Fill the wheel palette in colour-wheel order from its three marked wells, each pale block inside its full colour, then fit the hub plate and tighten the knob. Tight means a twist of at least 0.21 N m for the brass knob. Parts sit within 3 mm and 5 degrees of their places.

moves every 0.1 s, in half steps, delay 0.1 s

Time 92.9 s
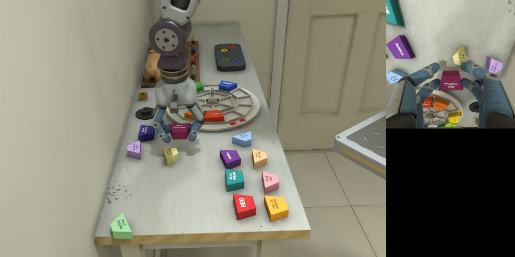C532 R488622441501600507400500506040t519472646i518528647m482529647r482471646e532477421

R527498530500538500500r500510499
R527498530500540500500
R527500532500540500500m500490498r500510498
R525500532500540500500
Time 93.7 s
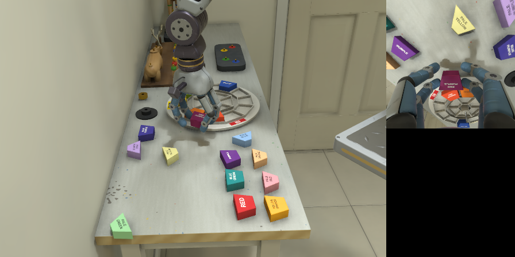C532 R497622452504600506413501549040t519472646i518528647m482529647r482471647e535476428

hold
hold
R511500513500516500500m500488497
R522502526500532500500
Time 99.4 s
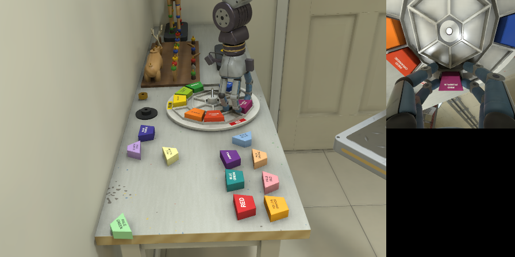C532 R525630488506600497549500587048t519469646i518532647m482529646r482471646e551483458

Rt499495501m500497499r500504499
Rt499494501m500498500
Ri500502500m500499500r500503500
Rt500489501i500506500m500503500r500498500
Rt500486500i500509499m500507500r500495500
Rt500485500i500509500m500508501r500493500
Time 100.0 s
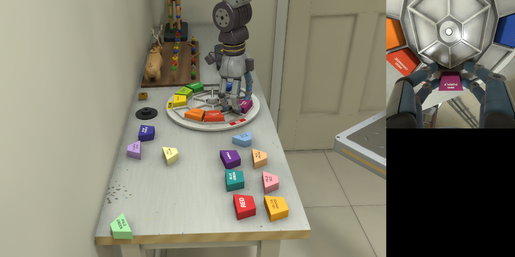C532 R525629488506600497549500587054t519465647i518535646m482532646r482469646e551483458

Rt499486500i500509500m500507501r500493501
Rt500497500
Rt500501500i500502501m500500499r500499500
Rt500508500i500493500m500492499r500508499
Rt500512499i500485498m500485497r500515497
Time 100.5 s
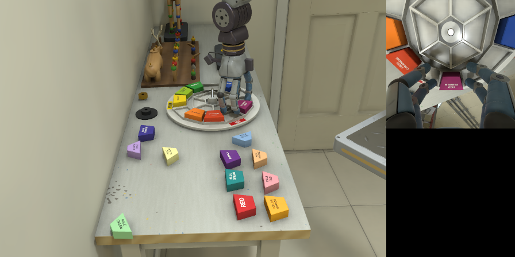C532 R525629488506600497548500588067t518455647i518538646m482537646r482463647e551483457

Rt500514499i500483497m500484497r500516497
Rt500502500i500507501m500508501r500492501
R500502500m500512502r500488502
Rt500494501m500513502r500486501
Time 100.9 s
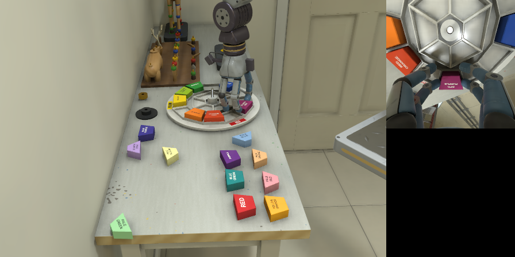C532 R525629487506600496548500588049t518465646i518530646m482532646r482468646e552483458

Rt500495501m500505500r500495500
Rt500495501i500506501m500500499
R500502500i500506501m500498500r500502500
R500500500i500507500m500499500
R500494500i500507500
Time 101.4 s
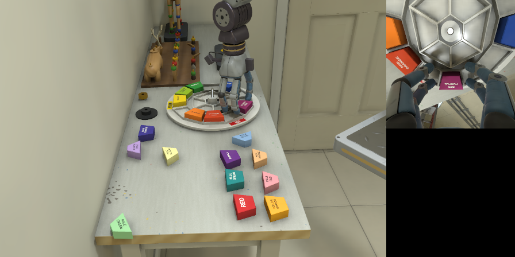C532 R525629487506600496548500588061t518459647i518536647m482539647r482460647e551483457

R500490500i500507500
R500486500t500502500i500502500
R500484498i500498500
R500484500
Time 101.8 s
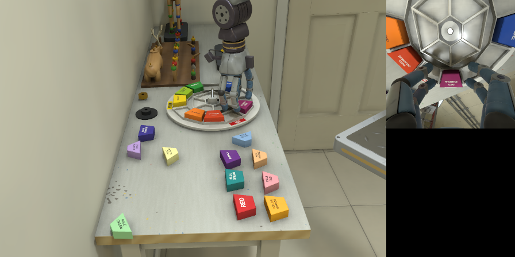C532 R525627487506600496548500588066t518460647i518541647m482539647r482461647e552481456

R500486500
R500490500
R500492500i500499500
hold
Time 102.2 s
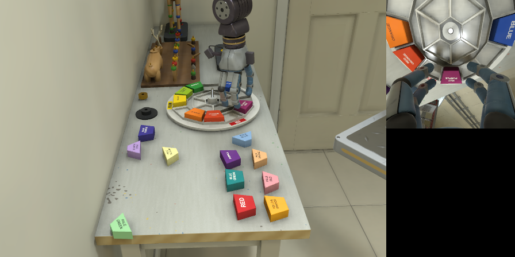C532 R525624487506600496548500588063t518460647i518540647m482539647r482461647e553479456

R500498500
hold
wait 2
R500496500t500503500i500497500m500497500r500503500
R500492498t500504499i500495499m500495499r500505499
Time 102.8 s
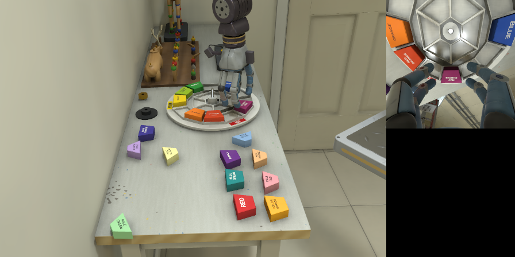C532 R525624487506600496548500588062t518461647i518539647m482539647r482461647e553479455

R499488490500504500500t500501500i500499500m500499500r500501500
R496488480500508502500t500501500i500499500m500499500r500501500
R493492458502516502500
R491496439502524502500
